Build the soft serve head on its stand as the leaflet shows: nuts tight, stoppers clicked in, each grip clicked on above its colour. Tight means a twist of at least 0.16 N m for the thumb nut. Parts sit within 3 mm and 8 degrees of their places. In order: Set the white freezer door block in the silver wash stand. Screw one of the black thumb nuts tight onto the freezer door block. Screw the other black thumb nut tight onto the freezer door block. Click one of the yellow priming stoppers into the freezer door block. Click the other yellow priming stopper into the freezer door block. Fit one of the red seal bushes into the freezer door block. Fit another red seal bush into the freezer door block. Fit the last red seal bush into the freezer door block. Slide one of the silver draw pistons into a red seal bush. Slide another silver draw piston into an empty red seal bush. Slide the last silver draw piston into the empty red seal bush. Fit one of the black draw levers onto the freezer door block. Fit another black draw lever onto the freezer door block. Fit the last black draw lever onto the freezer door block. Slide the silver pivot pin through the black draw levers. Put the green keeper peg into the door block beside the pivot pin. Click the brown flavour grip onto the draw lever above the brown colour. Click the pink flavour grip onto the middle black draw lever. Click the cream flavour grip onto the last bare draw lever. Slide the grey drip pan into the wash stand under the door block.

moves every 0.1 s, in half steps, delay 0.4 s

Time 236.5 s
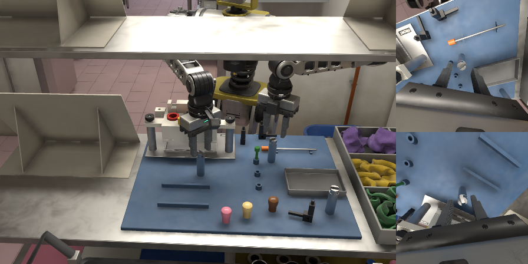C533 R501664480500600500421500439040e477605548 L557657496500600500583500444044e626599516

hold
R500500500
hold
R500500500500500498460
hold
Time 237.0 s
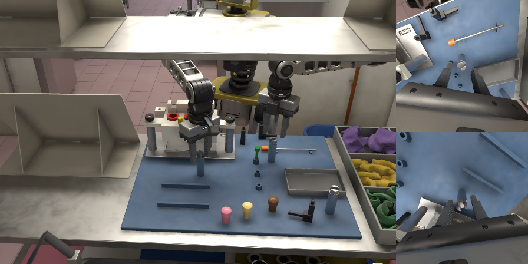C533 R501667480500600500421500439040e478606548 L557657496500600500583500444044e626599516

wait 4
R500494500
R500484502
R500470502
R500458502
R496448504500502502500
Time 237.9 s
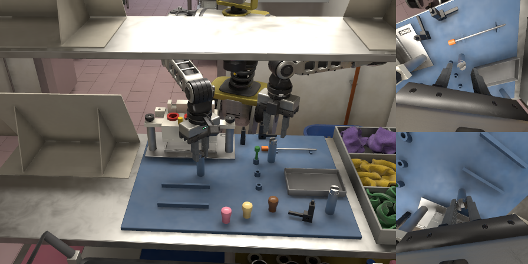C533 R501667480500600500421500439023e477606548 L557657496500600500583500444044e626599516

R494444506500504502500
R492444510500508500500
R487442516500512498500
R483434519500514500500
R481426523500516500500
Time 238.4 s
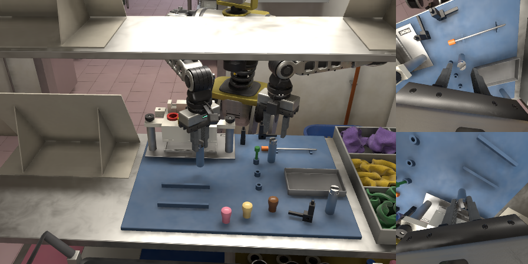C533 R500655481500600500420500440023e476600549 L557657496500600500583500444044e626599516

R483426525500516500500
R481430525500516500500e473452519
R479444529500520500500e469456523
R479460535502524500500
R479480539502526500500
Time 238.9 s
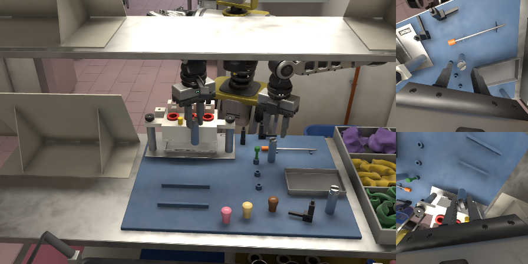C533 R496638486500600499413500451023e467589552 L557657496500600500583500444044e626599516

R479490541500528500500
R477498543500530500500
R474500547500530498500
R472500547500530498500
R473498545502530500500
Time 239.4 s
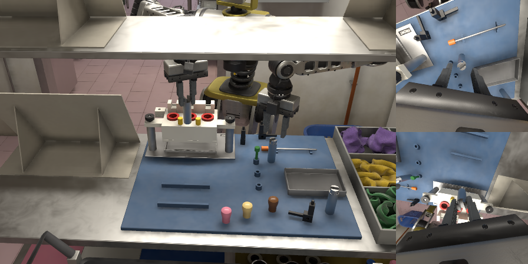C533 R491629496500600499404499471023e457580559 L557657496500600500583500444044e626599516

R475498545502530500500
R477500543502530500500
R479500537500526500500
R483502529500520500500
R489514520500512500500
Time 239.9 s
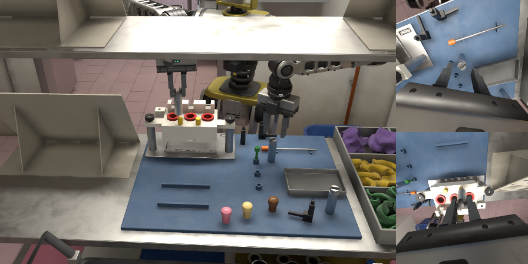C533 R484628508500600500400500499023e444577568 L557657496500600500583500444044e626599516

R494524510500506500500
R498526504
R498520502
R500510500
hold
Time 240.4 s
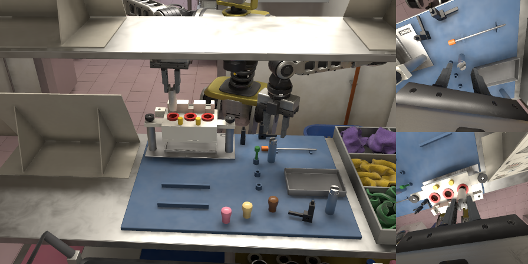C533 R480631515500600499401500515023e438576574 L557657496500600500583500444044e626599516

hold
R500500500
hold
hold
R500504500
R498508500
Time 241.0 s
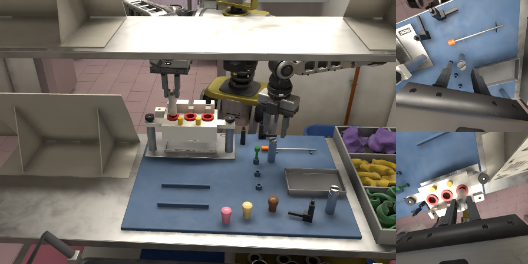C533 R480634515500600499401500515023e437577573 L557657496500600500583500444044e626599516

R498510500
R498508500
R500508500
R502508500
R502506500
hold
